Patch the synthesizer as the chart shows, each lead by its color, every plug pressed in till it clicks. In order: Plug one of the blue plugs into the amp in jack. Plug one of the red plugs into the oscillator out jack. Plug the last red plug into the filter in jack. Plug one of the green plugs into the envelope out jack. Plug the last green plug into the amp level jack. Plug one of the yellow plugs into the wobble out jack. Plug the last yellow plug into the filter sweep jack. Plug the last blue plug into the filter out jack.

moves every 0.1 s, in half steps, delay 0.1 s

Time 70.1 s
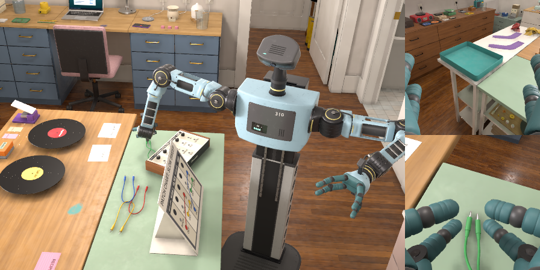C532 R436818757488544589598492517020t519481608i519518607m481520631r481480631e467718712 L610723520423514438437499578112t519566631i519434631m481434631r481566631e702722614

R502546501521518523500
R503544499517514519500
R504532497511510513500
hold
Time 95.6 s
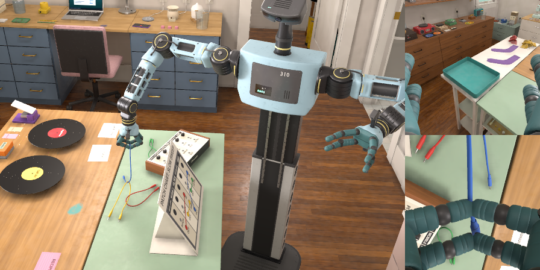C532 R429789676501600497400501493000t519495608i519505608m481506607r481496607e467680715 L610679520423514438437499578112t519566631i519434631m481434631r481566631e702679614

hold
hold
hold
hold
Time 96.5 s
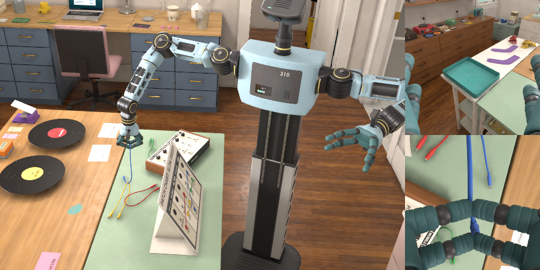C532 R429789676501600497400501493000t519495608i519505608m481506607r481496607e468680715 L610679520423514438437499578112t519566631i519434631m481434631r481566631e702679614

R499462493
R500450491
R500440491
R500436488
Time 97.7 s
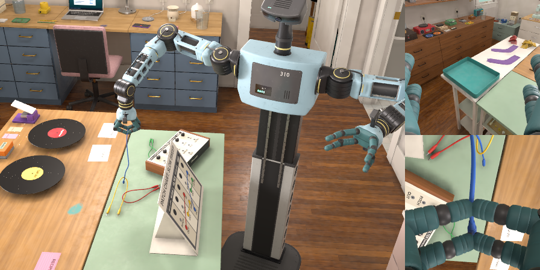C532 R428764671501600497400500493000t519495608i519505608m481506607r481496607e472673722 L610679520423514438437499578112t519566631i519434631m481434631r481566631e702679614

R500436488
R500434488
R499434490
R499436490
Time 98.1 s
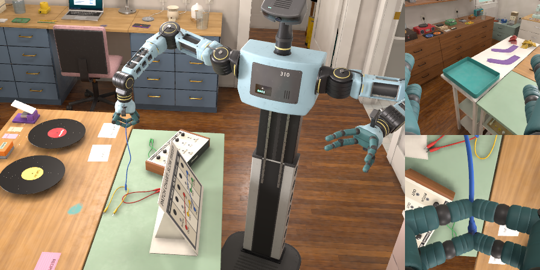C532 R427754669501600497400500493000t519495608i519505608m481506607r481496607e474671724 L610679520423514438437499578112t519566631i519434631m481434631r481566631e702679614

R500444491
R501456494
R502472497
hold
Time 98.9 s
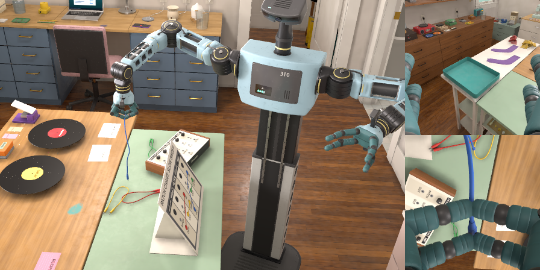C532 R427745667501600497400501493000t519495608i519505608m481506607r481496607e474670724 L610679520423514438437499578112t519566631i519434631m481434631r481566631e702679614

hold
hold
hold
hold
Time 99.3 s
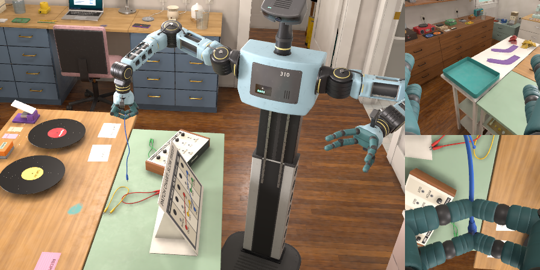C532 R427745667501600497400501493000t519495608i519505608m481506607r481496607e474670724 L611679520423514438437499578112t519566631i519434631m481434631r481566631e702679614

hold
hold
hold
hold
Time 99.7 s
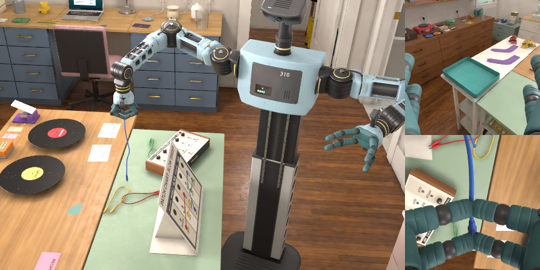C532 R427745667501600497400501493000t519495608i519505608m481506607r481496607e474670724 L610679520423514438437499578112t519566631i519434631m481434631r481566631e702679614

hold
hold
hold
hold
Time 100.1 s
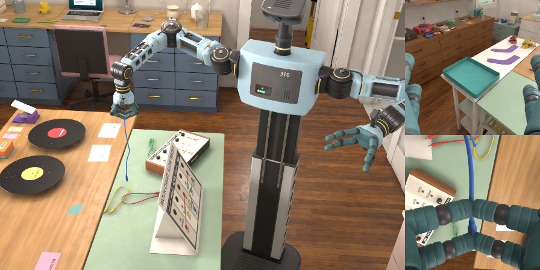C532 R427745667501600497400501493000t519495608i519505608m481506607r481496607e474670724 L611679520423514438437499578112t519566631i519434631m481434631r481566631e702679614

hold
hold
hold
hold
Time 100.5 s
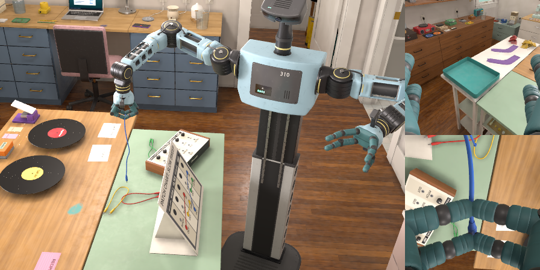C532 R427745667501600497400501493000t519495608i519505608m481506607r481496607e474670724 L610679520423514438437499578112t519566631i519434631m481434631r481566631e702679614

hold
hold
hold
hold
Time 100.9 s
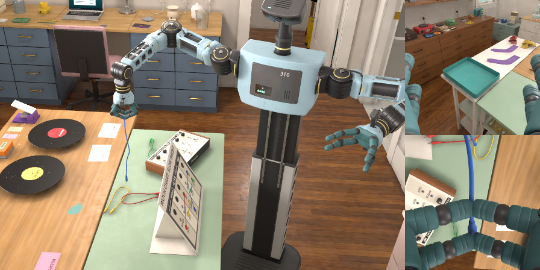C532 R427745667501600497400501493000t519495608i519505608m481506607r481496607e474670724 L610679520423514438437499578112t519566631i519434631m481434631r481566631e702679614

B500501494
B501502483
B503504468
B504505455
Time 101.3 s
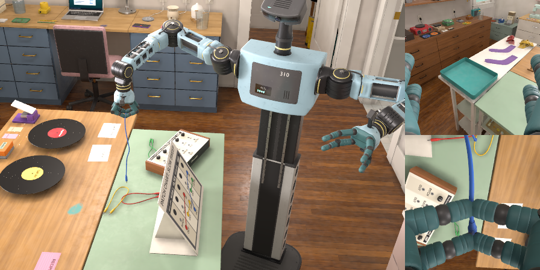C532 R427745674501600497400501498000t519495608i519505608m481506607r481496607e477670728 L604679519420514441441499581112t519566631i519434631m481434631r481566631e699679609

B505506443
B505507434
B506508427
B506509422
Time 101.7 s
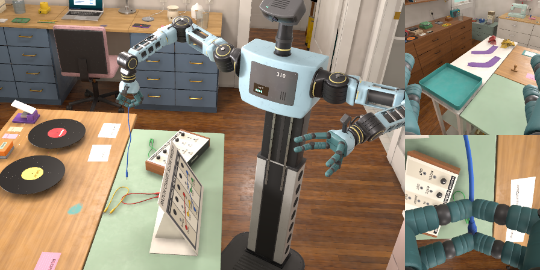C532 R432745704500600497402501518000t519495608i519505608m481506607r481496607e490670745 L573679515410514459459499591112t519566631i519434631m481434631r481566631e687679587

B507509420
R502498501 B506509420
B506508424
B506508430
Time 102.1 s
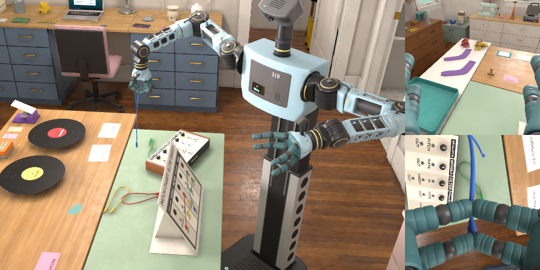C532 R442745731500600497407501537000t519495608i519505608m481506607r481496607e510670762 L543679518403514478478499597112t519566631i519434631m481434631r481566631e666679563

B505507439
B504506449
B503504462
B502503475
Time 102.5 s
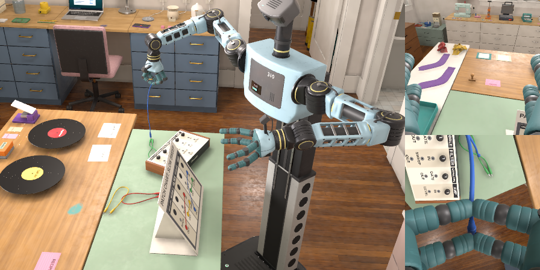C532 R454745750499600497414501551000t519495608i519505608m481506607r481496607e525670770 L521679525401514493492499600112t519566631i519434631m481434631r481566631e650679551

hold
hold
hold
hold
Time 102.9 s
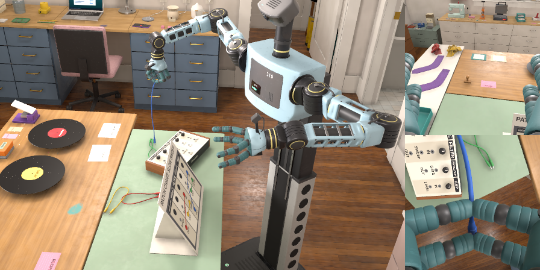C532 R455745752499600497415501553000t519495608i519505608m481506607r481496607e527670771 L519679526401514494494499600112t519566631i519434631m481434631r481566631e648679549

hold
hold
hold
hold
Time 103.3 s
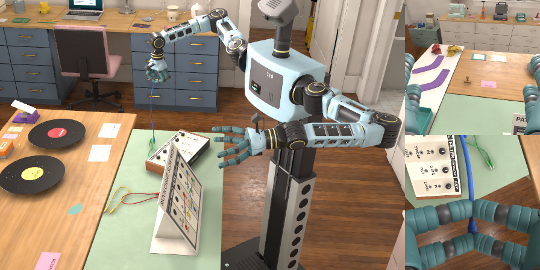C532 R455745752499600497415501552000t519495608i519505608m481506607r481496607e527670771 L519679526401514494494499600112t519566631i519434631m481434631r481566631e648679549

hold
hold
hold
hold
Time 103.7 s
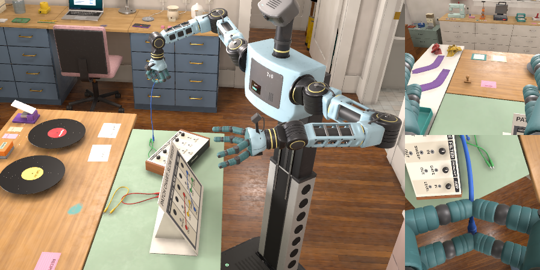C532 R455745752499600497415501552000t519495608i519505608m481506607r481496607e527670771 L519679526401514494494499600112t519566631i519434631m481434631r481566631e648679549

hold
hold
hold
hold
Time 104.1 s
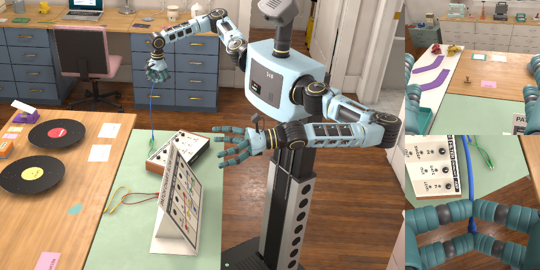C532 R455745752499600497415501552000t519495608i519505608m481506607r481496607e527670771 L519679526401514494494499600112t519566631i519434631m481434631r481566631e648679549

hold
hold
hold
hold
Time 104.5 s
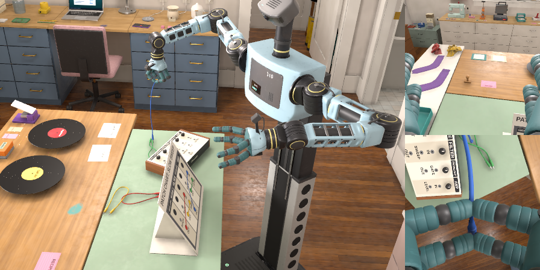C532 R455745752499600497415501552000t519495608i519505608m481506607r481496607e527670771 L519679526401514494494499600112t519566631i519434631m481434631r481566631e648679549

hold
hold
hold
hold
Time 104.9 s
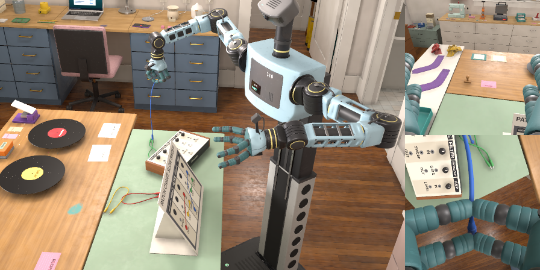C532 R455745752499600497415501552000t519495608i519505608m481506607r481496607e527670771 L519679526401514494494499600112t519566631i519434631m481434631r481566631e648679549

hold
hold
hold
hold
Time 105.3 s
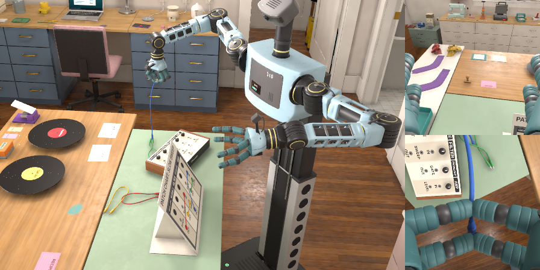C532 R455745752499600497415501552000t519495608i519505608m481506607r481496607e527670771 L519679526401514494494499600112t519566631i519434631m481434631r481566631e648679549

hold
hold
hold
hold
hold
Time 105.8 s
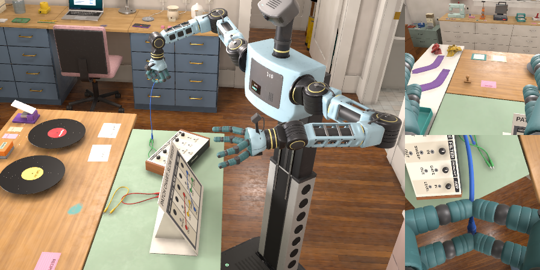C532 R455745752499600497415501552000t519495608i519505608m481506607r481496607e527670771 L519679526401514494494499600112t519566631i519434631m481434631r481566631e648679549

R504502497
R503510490496502503500
R504524477493506505500e497490498
R503538461488512509500e496482495
R507550447483520511500e493472492
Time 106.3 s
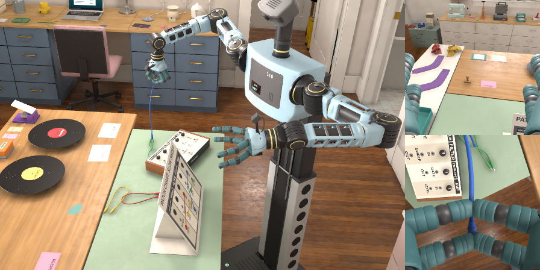C532 R455748749497600494416501554000t519495608i519505608m481506607r481496607e526669771 L519679526401514494494499600112t519566631i519434631m481434631r481566631e648678549

R513558436480528516500e492464489
R516560434476536519500e494454485
R521558436474542522500e491444479
R522552448475546525500e486434472
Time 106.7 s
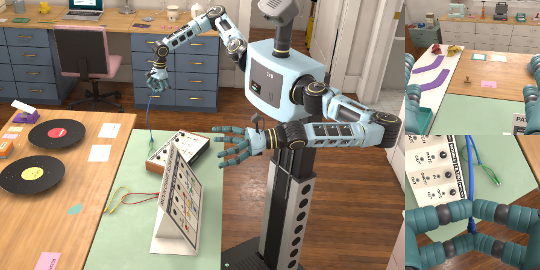C532 R456757739487598485426500567000t519495608i519505608m481506607r481496607e525664769 L519679526401514494494499600112t519566631i519434631m481434631r481566631e648679549

R521540462477548526500e477428462
R518530476479544525500e465424451
R517522486482540520500e453424440
R516518493485536519500
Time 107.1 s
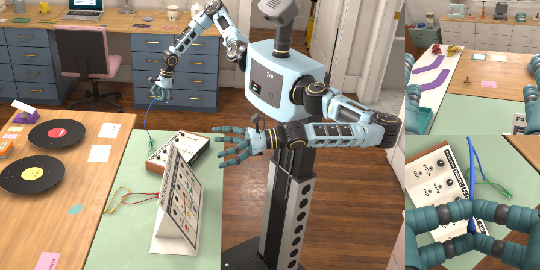C532 R459763734471593480444501583000t519495608i519505608m481506607r481496607e521653762 L519679526401514494494499600112t519566631i519434631m481434631r481566631e648679549

R516516500488536518500e434438418
R517516507488540521500e435454423
R519514520488548525500e454476447
R524512543491562534500e488502493
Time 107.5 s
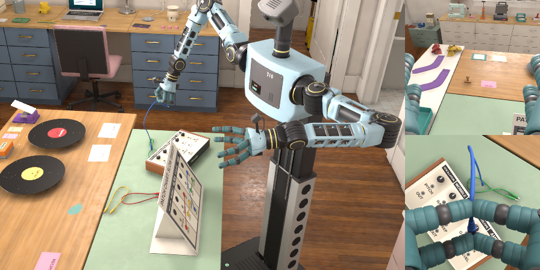C532 R460765734460589480459502591000t519495608i519505608m481506607r481496607e511645751 L519679525401514494494499600112t519566631i519434631m481434631r481566631e648679549

R534506576494576540500e518518529
R547498606497586542500
R557488623501586539500
R562476623505578537500e511502509
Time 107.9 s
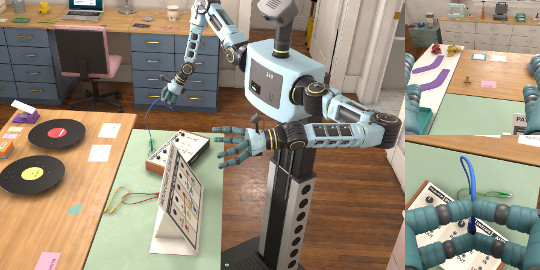C532 R464766744438578496496502600000t519495608i519505608m481506607r481496607e515647755 L519679526401514494494499600112t519566631i519434631m481434631r481566631e648679549

R561466614508568532500e498492492
R554462596509554525500e489486483
R542466573505538519500
R528476545503524511500e492490489
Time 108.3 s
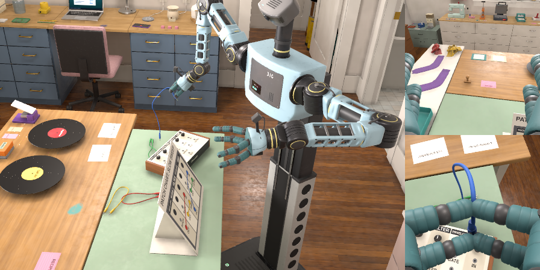C532 R472761762429567522530501595000t519495608i519505608m481506607r481496607e514645754 L519679526401514494494499600112t519566631i519434631m481434631r481566631e648679549

hold
hold
hold
R502500501
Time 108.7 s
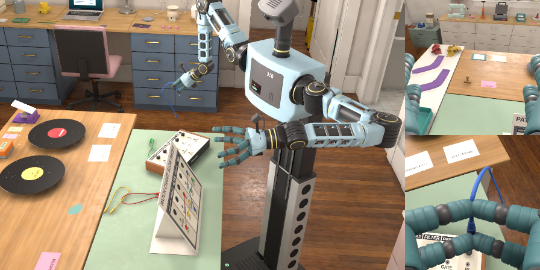C532 R474758766429565528537502593000t519495608i519505608m481506607r481496607e514644753 L519679526401514494494499600112t519566631i519434631m481434631r481566631e648678549

hold
hold
hold
hold
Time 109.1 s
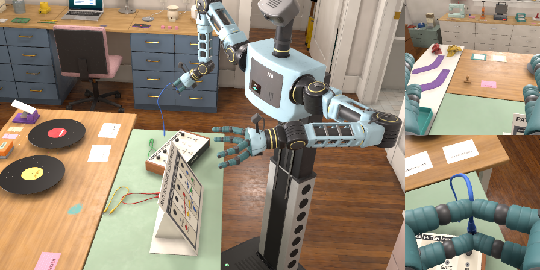C532 R474758766429565528538501593000t519495608i519505608m481506607r481496607e514644753 L519679526401514494494499600112t519566631i519434631m481434631r481566631e648678549

hold
hold
hold
hold
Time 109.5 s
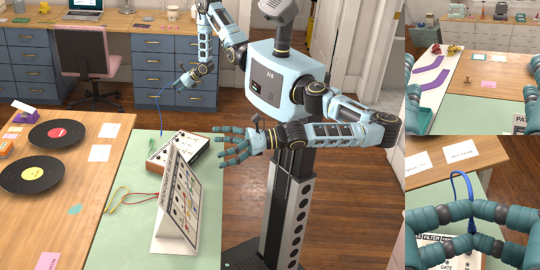C532 R474759766429565528538501593000t519495608i519505608m481506607r481496607e514644753 L519679526401514494494499600112t519566631i519434631m481434631r481566631e648678549

hold
hold
hold
hold
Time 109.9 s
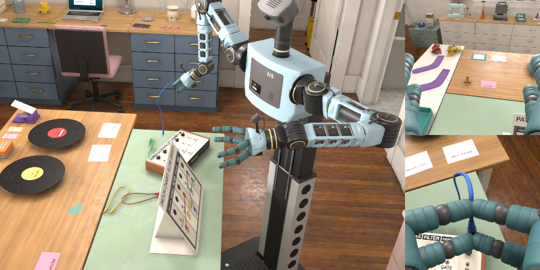C532 R474759766429565528538501593000t519495608i519505608m481506607r481496607e514644753 L519679526401514494494499600112t519566631i519434631m481434631r481566631e648678549

hold
hold
hold
hold
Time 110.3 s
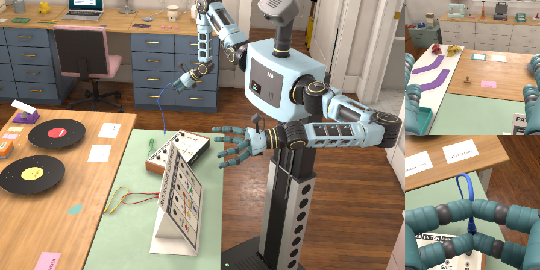C532 R474759766429565528538501593000t519495608i519505608m481506607r481496607e514644753 L519679526401514494494499600112t519566631i519434631m481434631r481566631e648678549

hold
hold
hold
hold
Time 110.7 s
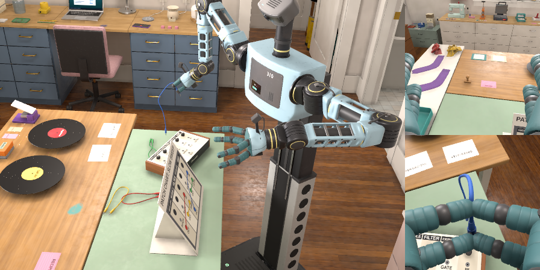C532 R474759766429565528538501593000t519495608i519505608m481506607r481496607e514644753 L519679526401514494494499600112t519566631i519434631m481434631r481566631e648678549

hold
hold
hold
hold
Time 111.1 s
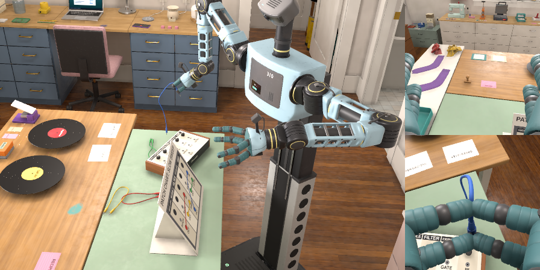C532 R474759766429565528538501593000t519495608i519505608m481506607r481496607e514644753 L519679526401514494494499600112t519566631i519434631m481434631r481566631e648678549

hold
hold
hold
hold
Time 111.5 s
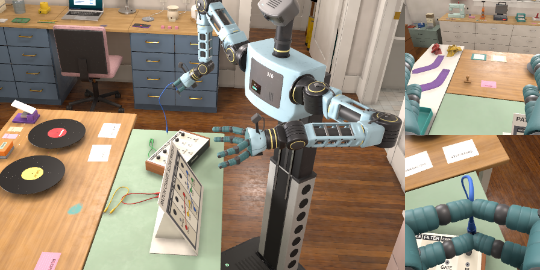C532 R474759766429565528538501593000t519495608i519505608m481506607r481496607e514644753 L519679526401514494494499600112t519566631i519434631m481434631r481566631e648678549

hold
hold
hold
hold
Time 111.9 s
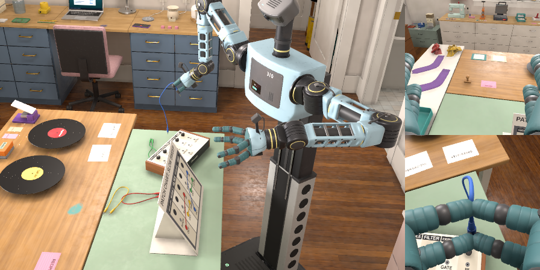C532 R474759766429565528538501593000t519495608i519505608m481506607r481496607e514644753 L519679526401514494494499600112t519566631i519434631m481434631r481566631e648678549

hold
hold
hold
hold
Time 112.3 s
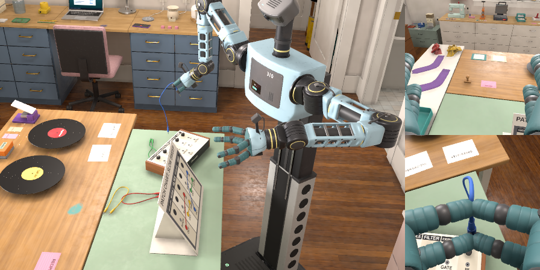C532 R474759766429565528538501593000t519495608i519505608m481506607r481496607e514644753 L519679526401514494494499600112t519566631i519434631m481434631r481566631e648678549

hold
hold
hold
hold
hold
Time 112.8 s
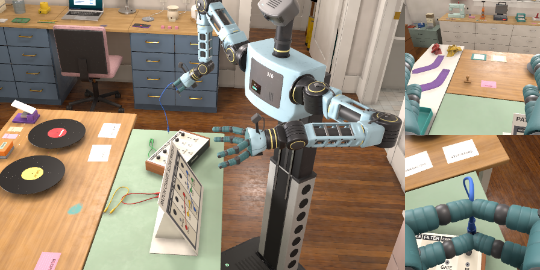C532 R474759766429565528538501593000t519495608i519505608m481506607r481496607e514644753 L519679526401514494494499600112t519566631i519434631m481434631r481566631e648678549

R503508504503500504500
R506520506503502506500
R509538509504504509500
R512550511505506512500
R513560514507508516500
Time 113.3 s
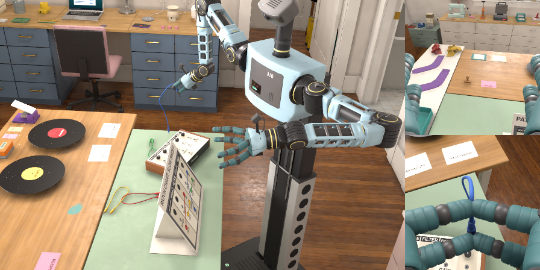C532 R475762767427562529538501592000t519495608i519505608m481506607r481496607e512651756 L519679525401514494494499600112t519566631i519434631m481434631r481566631e648678549

R516564513507508516500
R516564513506508517500
R517564510507506516500
R521562500508506518500
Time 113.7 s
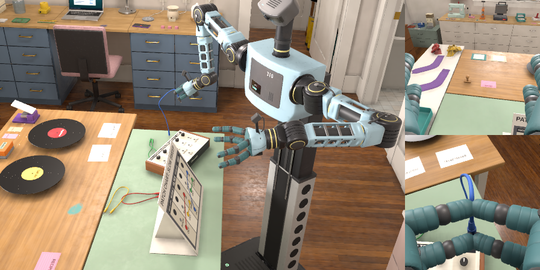C532 R476772770423554535542502591000t519495608i519505608m481506607r481496607e511665762 L519679526401514494494499600112t519566631i519434631m481434631r481566631e648678549

R524562490509506516500
R525562480510504519500
R526562478509504516500
R525560475508504518500
